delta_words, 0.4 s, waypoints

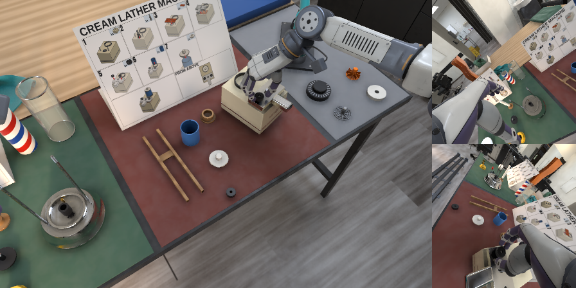R 117 654 577, 0 100 0, -99 0 -15, 26, tips 15 27 124, 24 67 125, 6 67 125, -10 40 66, -21 39 60. L -310 385 202, 0 100 0, 54 0 -84, 96, tips 15 12 123, 21 -106 124, 4 -106 125, -13 -107 122, -28 -104 102. Camera 794, 0 84 54, 100 0 0

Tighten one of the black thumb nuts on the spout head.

R down 3 away 1 ccw 16 close 1t499500500i500500500m500499500r500500500l500500500 L right 0 tipaway 0
